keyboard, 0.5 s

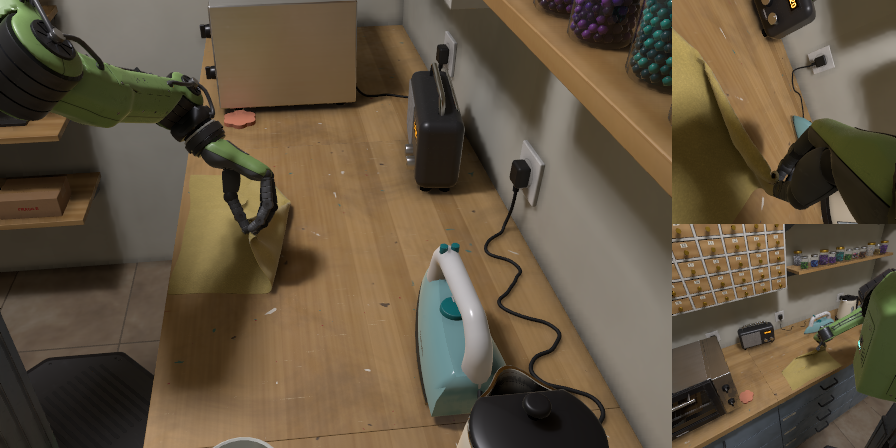R -137 594 803, 4 83 -55, 99 4 13, 0, tips 15 41 124, 21 55 125, 4 54 125, -13 50 122. Camera 692, 0 59 80, 100 0 0

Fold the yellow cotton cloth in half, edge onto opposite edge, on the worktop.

> a47 f25 s4 i3 q13 j9
